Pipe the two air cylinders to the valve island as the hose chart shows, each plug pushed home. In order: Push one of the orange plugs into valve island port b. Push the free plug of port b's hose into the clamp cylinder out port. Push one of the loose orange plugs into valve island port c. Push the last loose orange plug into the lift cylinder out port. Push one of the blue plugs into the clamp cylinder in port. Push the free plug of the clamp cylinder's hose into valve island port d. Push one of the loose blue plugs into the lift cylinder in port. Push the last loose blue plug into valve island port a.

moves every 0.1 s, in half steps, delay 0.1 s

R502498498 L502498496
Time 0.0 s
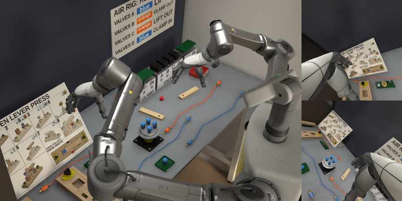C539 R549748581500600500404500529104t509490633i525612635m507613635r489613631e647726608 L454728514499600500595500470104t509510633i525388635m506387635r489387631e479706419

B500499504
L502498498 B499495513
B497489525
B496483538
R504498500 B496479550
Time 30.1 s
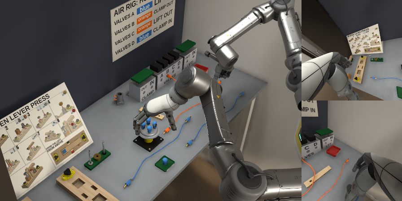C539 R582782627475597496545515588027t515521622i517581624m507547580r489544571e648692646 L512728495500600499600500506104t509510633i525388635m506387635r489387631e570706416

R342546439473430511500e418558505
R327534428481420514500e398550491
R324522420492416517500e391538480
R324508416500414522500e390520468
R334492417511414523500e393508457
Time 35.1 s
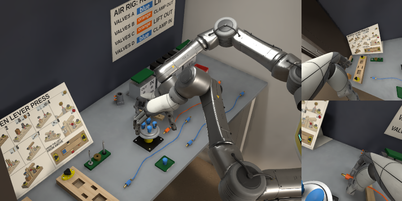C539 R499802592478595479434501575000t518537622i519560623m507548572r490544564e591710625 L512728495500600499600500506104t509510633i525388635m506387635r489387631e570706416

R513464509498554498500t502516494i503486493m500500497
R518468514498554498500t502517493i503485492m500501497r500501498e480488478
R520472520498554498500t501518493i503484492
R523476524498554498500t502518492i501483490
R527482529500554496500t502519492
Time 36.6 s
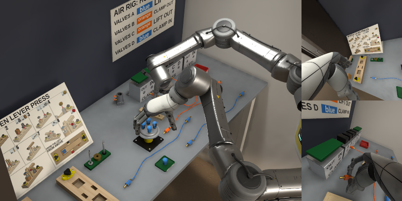C539 R517800622472595510559509580000t518538623i529557623m507549568r489546560e588713623 L512728495500600499600500506104t509510633i525388635m506387635r489387631e570706416

R486532516500510500500t504514494i493490494
R493516507t504513494i495490494
R500502500502500502500t504514494i501489495
Rt505512495i500491495
Rt504509497i500495498
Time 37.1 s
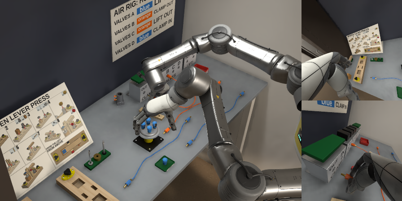C539 R515805624472595512563509577000t518538622i519560624m507549567r489546560e586717621 L512728495500600499600500506104t509510633i525388635m506387635r489387631e570706416

Rt503507497i500496498
Rt503506497
R498498504t503506497
R491496513500502500500t503507497i501495498
R486496516t503508497i501494497
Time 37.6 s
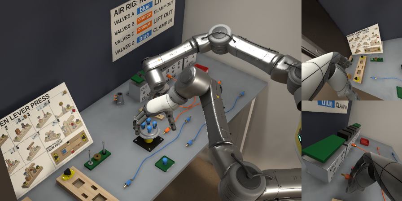C539 R514805626472595512563509577001t518537622i519561624m507549567r489546560e585717620 L512728495500600499600500506104t509510633i525388635m506387635r489387631e570706416

R483498514t503509497
R487498511t503509497i501493497
R491496509t503509497
R493496507t503509496
R491496507500500502500t503509496
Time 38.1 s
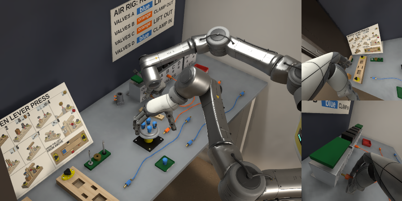C539 R510805629473595512563509577001t518538622i519561624m507549567r489546560e583719618 L512728495500600499600500506104t509510633i525388635m506387635r489387631e570706416

R492496505t503508496i501494497
Rt503508497
Rt503509497
R502498500t503509497i501493497
Rt503509497
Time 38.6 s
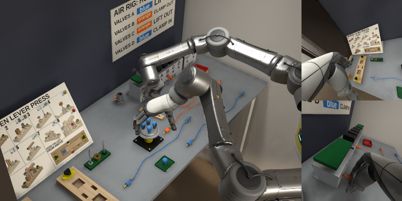C539 R508805630472595512563509577001t518538622i519561624m507549567r489546560e583719618 L512728495500600499600500506104t509510633i525388635m506387635r489387631e570706416

R500498500t504513495i502489495
R496496502t504512495i502490495
R493496507t504515494i503487494
R491498507t504518492i503484491
R491498507t504520491i503482490
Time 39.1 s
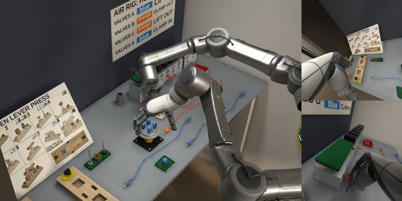C539 R507805631472595512563509577000t518538622i521561624m507549567r489546560e582720617 L512728495500600499600500506104t509510633i525388635m506387635r489387631e570706416

R489496509t504522489i502479486
R487496511t505525488i502476485
R487496509t505526487i504476485
R489496509
R493498507
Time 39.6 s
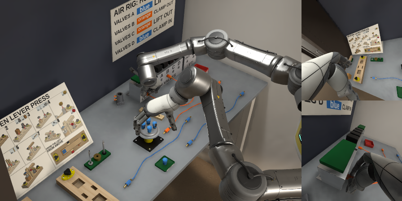C539 R505805633472595512563509577000t518538622i519560624m507549567r489546560e581721616 L512728495500600499600500506104t509510633i525388635m506387635r489387631e570706416

Rt503525488i506475483
Rt503525488
Rt503526488
Rt503526487
Rt503526487
R498496504t503526487
